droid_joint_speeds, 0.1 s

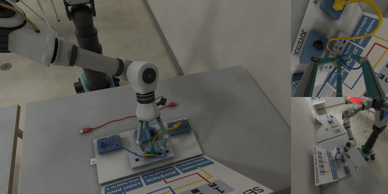R joints 85 6 -118 83 43 -65 109, 731 77 872, 63 -6 -78, 77 -13 63, 6, tips 0 -3 197, 12 5 199, -11 5 199. Torso joints 403. Camera 849 -62 1503, -46 28 -84, 39 92 9

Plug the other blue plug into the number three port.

[-0.05, -0.03, -0.02, -0.08, -0.02, 0.04, 0.00, 0.92, 0.000, 0.000, 0.000, 0.000, 0.000, 0.000, 0.000, 0.000, 0.000, 0.000]
